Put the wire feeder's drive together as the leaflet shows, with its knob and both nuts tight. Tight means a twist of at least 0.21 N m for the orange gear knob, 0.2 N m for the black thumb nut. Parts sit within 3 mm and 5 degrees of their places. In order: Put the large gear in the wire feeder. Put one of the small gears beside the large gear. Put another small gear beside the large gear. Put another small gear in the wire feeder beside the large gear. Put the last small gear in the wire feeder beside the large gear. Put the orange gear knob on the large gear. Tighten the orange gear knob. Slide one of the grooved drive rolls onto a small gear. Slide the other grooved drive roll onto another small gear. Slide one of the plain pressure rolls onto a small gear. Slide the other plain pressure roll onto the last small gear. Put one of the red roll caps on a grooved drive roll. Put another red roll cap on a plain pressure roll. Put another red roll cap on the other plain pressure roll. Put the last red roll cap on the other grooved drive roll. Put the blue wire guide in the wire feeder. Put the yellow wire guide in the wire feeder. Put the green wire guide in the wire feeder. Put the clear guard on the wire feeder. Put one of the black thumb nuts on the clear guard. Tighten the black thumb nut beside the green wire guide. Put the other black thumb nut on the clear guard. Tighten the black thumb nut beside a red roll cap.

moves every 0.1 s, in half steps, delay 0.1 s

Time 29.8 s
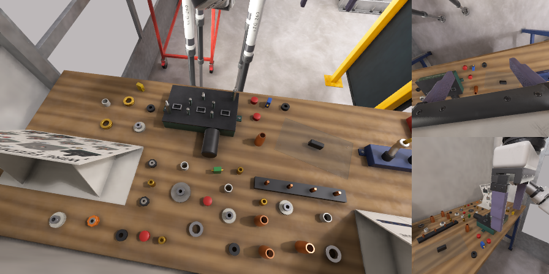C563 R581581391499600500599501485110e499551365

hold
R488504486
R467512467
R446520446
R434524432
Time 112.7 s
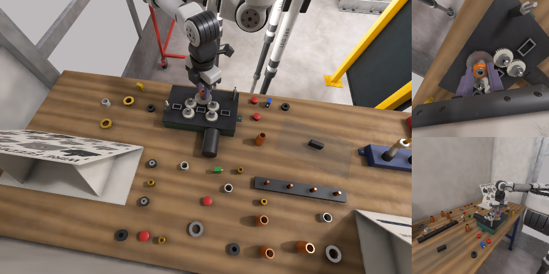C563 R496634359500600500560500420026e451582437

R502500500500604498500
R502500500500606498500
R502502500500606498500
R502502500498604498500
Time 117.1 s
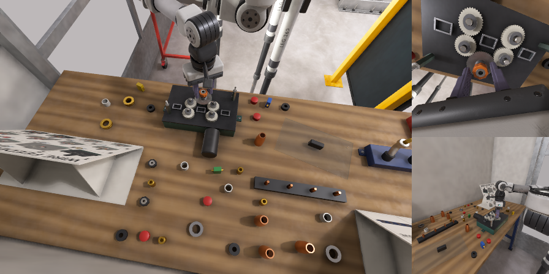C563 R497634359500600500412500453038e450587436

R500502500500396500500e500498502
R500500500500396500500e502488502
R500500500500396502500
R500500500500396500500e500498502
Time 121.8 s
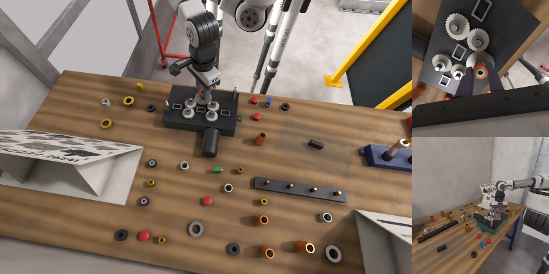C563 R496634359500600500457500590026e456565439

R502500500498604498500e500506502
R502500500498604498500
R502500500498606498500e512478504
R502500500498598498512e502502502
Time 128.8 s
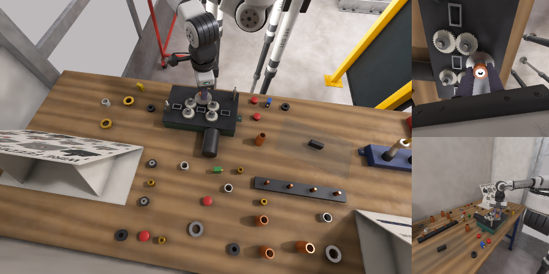C563 R496634359500600500485500599026e455567439

hold
hold
R500500500500500500500
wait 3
R500500500500500500512
hold
hold
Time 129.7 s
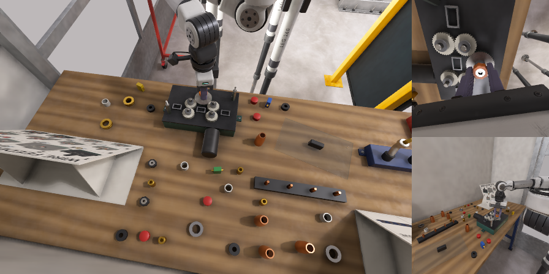C563 R496634359500600500487500599026e455567439

hold
hold
hold
R502468500
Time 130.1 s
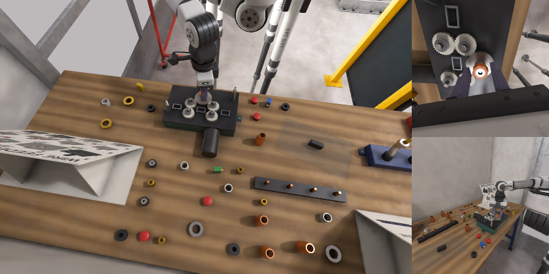C563 R496634359500600500487500599038e455567439

R498438498498500498522
R472424493498498500500
R440430486500494500500
R405458479502492500500
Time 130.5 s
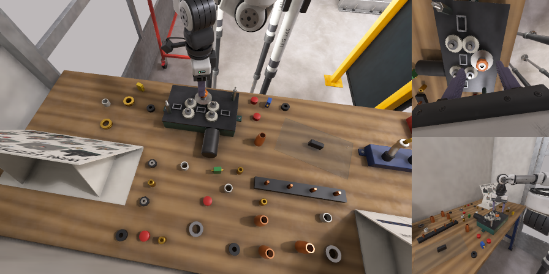C563 R490620357500600499485501599060e457563442

R381490471500490500500
R369506470500490500500
R367512470500490500500
R369514470500490500500
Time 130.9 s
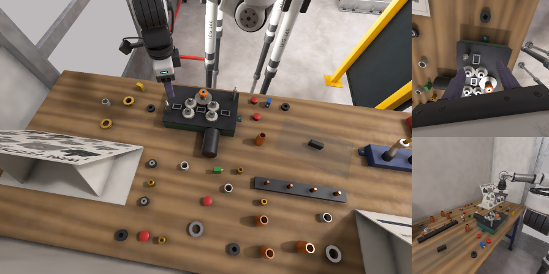C563 R467619352501600500478500598060e456567442

R369514470500490502500
R369514470498492502500
R369514468498492502500e483528454
R369516468500490502500
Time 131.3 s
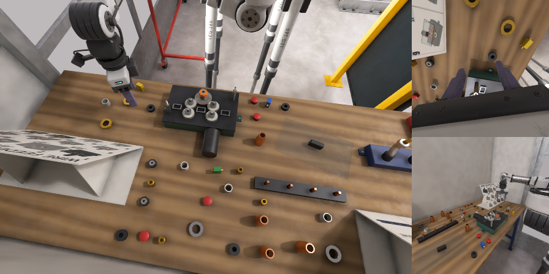C563 R435622345501600500471501596060e452574434

R371522470500490502500
R387536473498492504500
R409550479498492504500
R446560488
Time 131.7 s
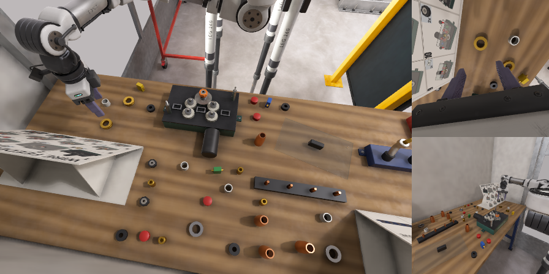C563 R411630339501600500464501593060e449580422

R478560495500498502500
R496540498500498502500
hold
R500502500
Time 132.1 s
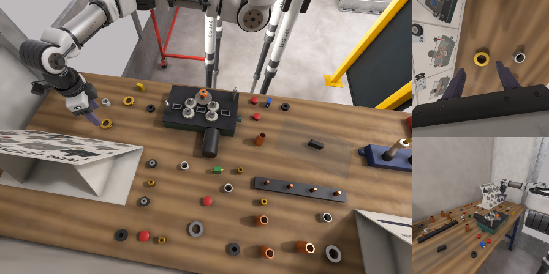C563 R409638339500600500463500593060e448584421

hold
R500504500
R500526502
R500548504
R500556504
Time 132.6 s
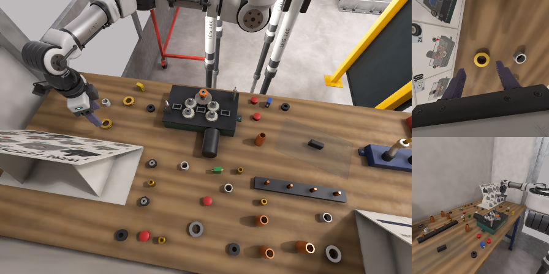C563 R409642339500600500463500593060e448586422

R502552502
R502544502
R500532500
R500518500
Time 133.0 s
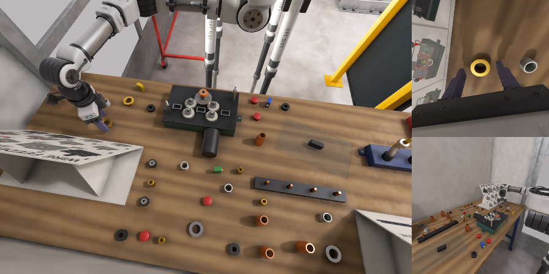C563 R409652340500600500463500593060e448591422

hold
hold
R500498500500500500469
hold
hold
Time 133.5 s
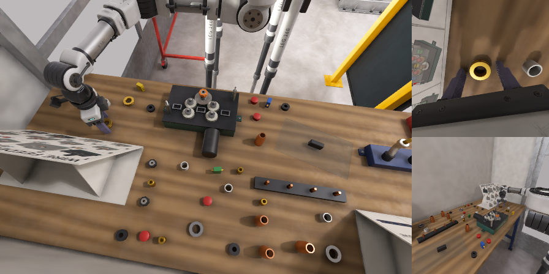C563 R409653339500600500463500593060e448591422

hold
hold
hold
hold
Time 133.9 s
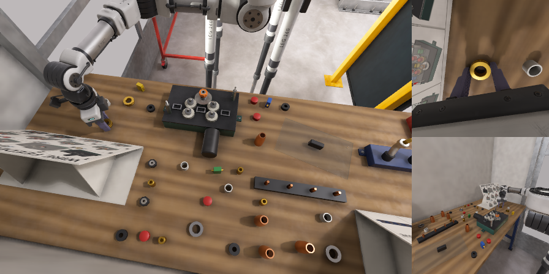C563 R409653339500600500463500593039e448591422

hold
R500472500
R502442502
R516422504500494500500
R534418507500486500500
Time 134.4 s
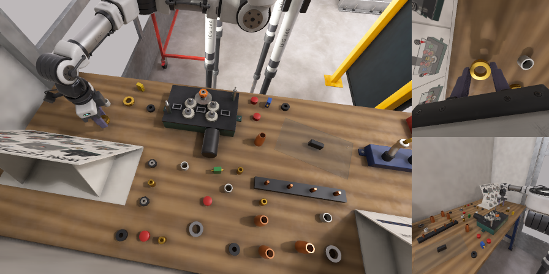C563 R410643340500600500461500592039e448586423

R558428510500482500500
R578444514500482500500
R591458517502482500500
R597468517502482498500e507490532
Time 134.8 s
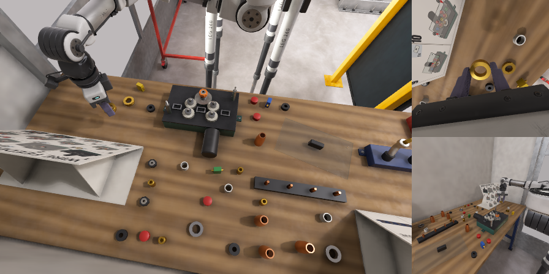C563 R423631342499600499451500587039e449580428

R599472517500482498500e507492530
R599472517500480498500
R599470519502480498500
R599470517502482498500
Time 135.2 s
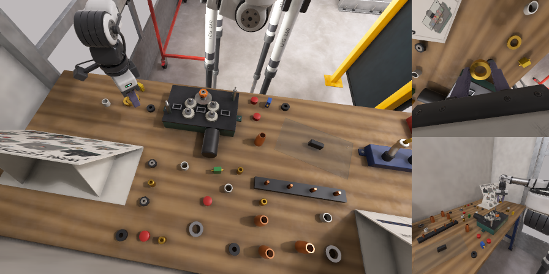C563 R447624346500600500438500578039e452575437

R599472517500482500500
R599472517500482500500
R599472517500482498500
R599476517500482498500
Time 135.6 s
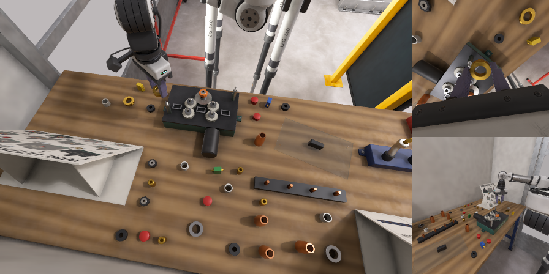C563 R468617350499600500428500569039e454571439

R595498517500480498500
R586524516502480498500
R554554508500484498500
R522574501500486498500
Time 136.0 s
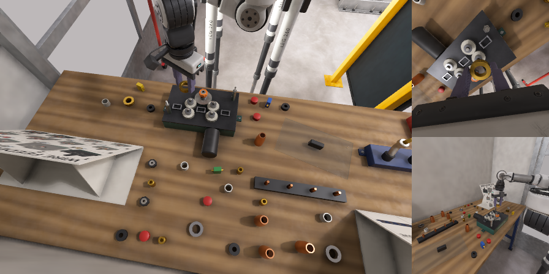C563 R485622353499600500419500558039e453572438

R504570500
R502554498500496500500
R500528500
R500508500
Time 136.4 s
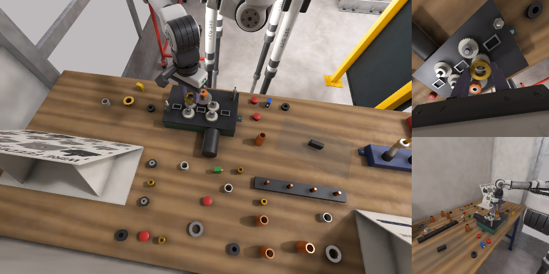C563 R486633353500600500416500555039e452577437

hold
hold
R500502500
R498506500
R498510500
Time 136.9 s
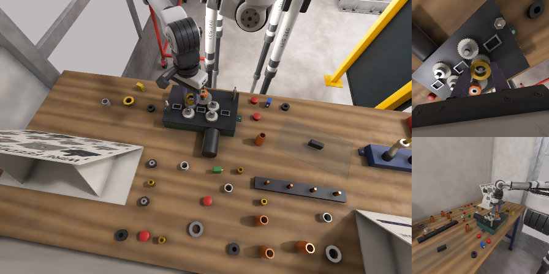C563 R486634353500600500416500555039e452578437

R500510500e498512498
R500510500
R500512500
R500512500
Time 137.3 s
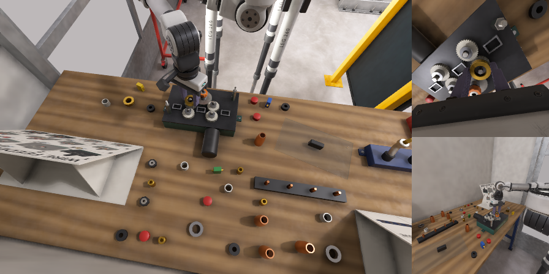C563 R486637353500600500416500555039e451580437

R500510500
R500506500
R500504500
hold
hold
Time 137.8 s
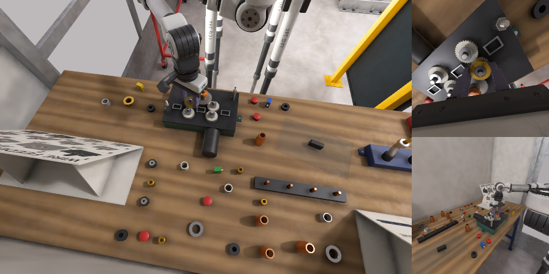C563 R486638353500600500416500555039e451580437

R500500500
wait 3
R500500500500500500510
R500500500500500500508
hold
hold
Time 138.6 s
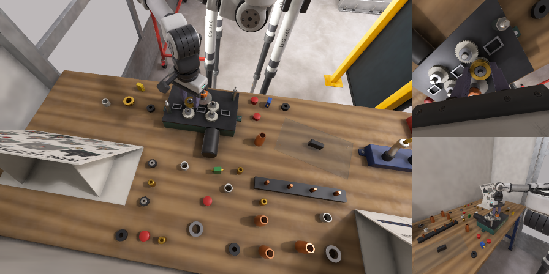C563 R486638353500600500416500555049e451580437

hold
hold
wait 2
R498472500
R490448502500500500513
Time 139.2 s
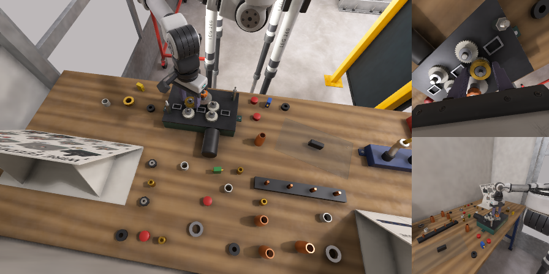C563 R486637353500600500416500555047e451579437

R458450509502498498500
R424468514506494496500
R404490517508492496500
R399510519508490496500
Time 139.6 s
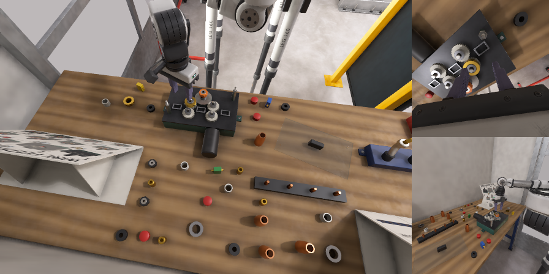C563 R477628355502600502415500553053e453577441

R397520519508490496500
R397522519508492496500e502502508
R397520519508492498500e504482502
R397520519508492500500e502484498
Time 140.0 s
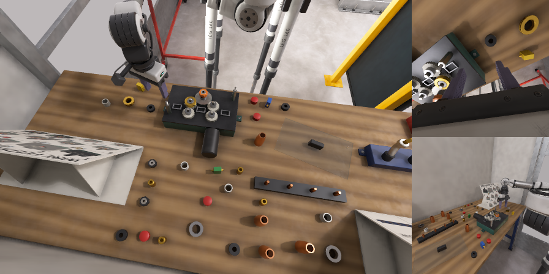C563 R455632359506600508412501547060e453580445

R398520517508492498500e496502488
R402520517506492498500
R416518514504492500500
R436512510504496500500
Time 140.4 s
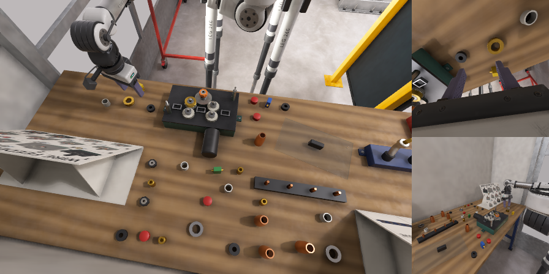C563 R431636364508599514409501541060e453580442

R464506505
hold
hold
hold
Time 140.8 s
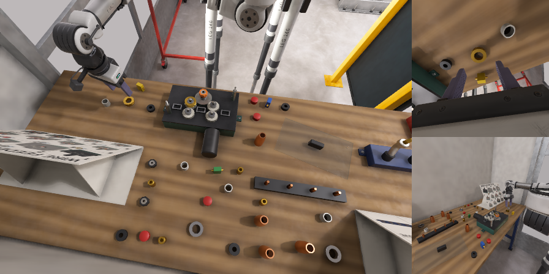C563 R424638365508598516408501540060e452580441

R502526500
R504550500
R504558500
R502552500
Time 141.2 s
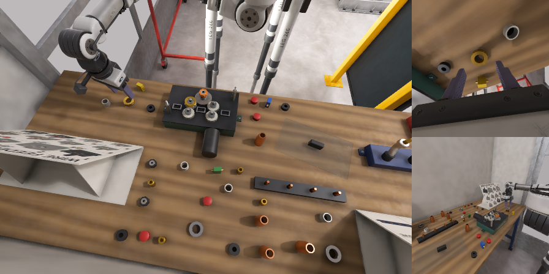C563 R425643365508598516409500540060e452583441

R500542500
R500530500
R500516500
R500506500
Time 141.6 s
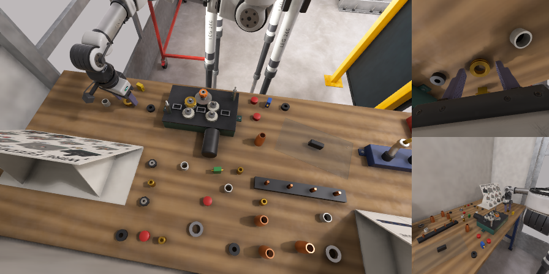C563 R425652365507598516408500540060e451587441

hold
R500500500500500500470
hold
hold
hold
